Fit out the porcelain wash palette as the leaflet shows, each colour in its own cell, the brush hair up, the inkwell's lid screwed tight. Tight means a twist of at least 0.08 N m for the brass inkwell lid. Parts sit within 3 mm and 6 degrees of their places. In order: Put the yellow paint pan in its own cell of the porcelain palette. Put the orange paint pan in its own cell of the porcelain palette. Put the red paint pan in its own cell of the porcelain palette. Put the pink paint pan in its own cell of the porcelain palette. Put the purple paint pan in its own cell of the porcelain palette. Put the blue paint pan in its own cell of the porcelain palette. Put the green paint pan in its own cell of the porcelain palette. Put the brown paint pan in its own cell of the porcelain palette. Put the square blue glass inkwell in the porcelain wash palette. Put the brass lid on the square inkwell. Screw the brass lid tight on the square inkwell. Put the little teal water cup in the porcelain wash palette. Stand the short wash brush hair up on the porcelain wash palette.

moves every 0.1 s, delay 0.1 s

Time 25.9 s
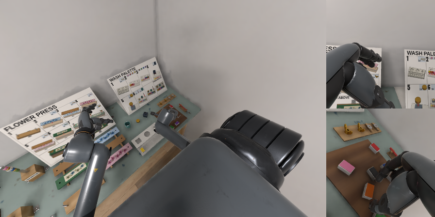C552 R512674356500600500549500587022t517520624i526573625m506544575r487540567e559622267 L423616330524564573579531447096t517513622i529394623m506393625r482393621e434623197

R498508502
R499509501
R500509500
hold
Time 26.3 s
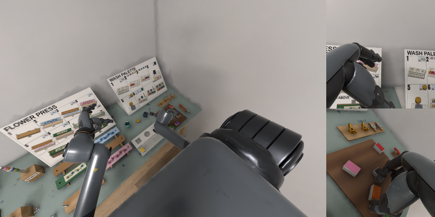C552 R511678357500600500548500587022t517520624i526573625m506544575r487540567e557623268 L423616330524564573579531447096t517513622i529394623m506393625r482393621e434623197

hold
hold
Rt500505500i500496500
hold
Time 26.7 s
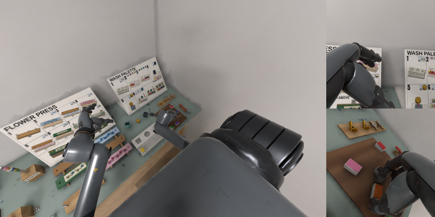C552 R511679357500600500548500587022t517520624i526573625m506544575r487540567e557623268 L423616330524564573579531447096t517513622i529394623m506393625r482393621e435623197

Rt500505500i500496500
R500500500500501499500t500505500i500496500
Rt500505500i500496500
R500500500500500500500t500501500i500501500
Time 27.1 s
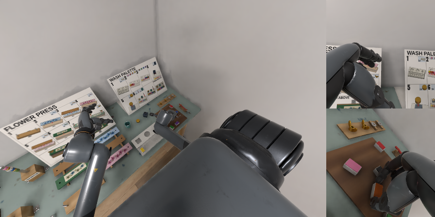C552 R511679357500600500549500587015t517525624i526569625m506544575r487540567e557623268 L423616330524564573579531447096t517513622i529394623m506393625r482393621e434623197

Rt501504499i500497499m500500499r500500499
Rt501508498i499492498m500500497r500500497
Rt501510497i499489497
Rm500500497r500500497
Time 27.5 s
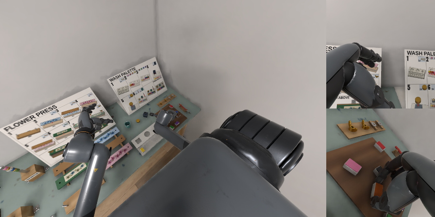C552 R511679357500600500549500587012t517527624i525568625m506544573r487540565e557623268 L423616330524564573579531447096t517513622i529394623m506393625r482393621e434623197

R499498499t501510498i499490498m500500497r500500497
R498489497500498500500t502510498m500500497r500500497
R496479494500496501500m500500497r500500497
R490475486501491501500m500500497r500500497
